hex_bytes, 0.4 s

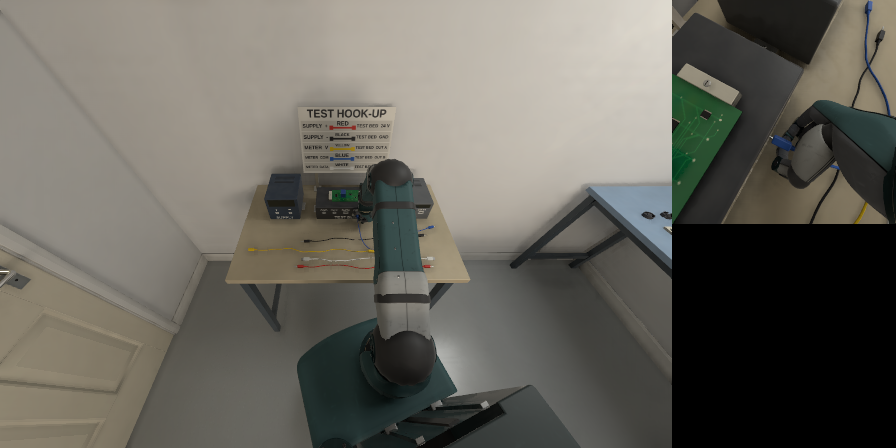R 94 812 723, -59 74 32, 78 62 0, 0, tips 17 37 106, 20 47 107, 7 45 62. Base. Head -20 50. Camera 840, 0 76 65, 100 0 0

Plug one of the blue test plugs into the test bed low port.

8927BF7CD7E87FA898FF6804811801800800800800800800800800800800800
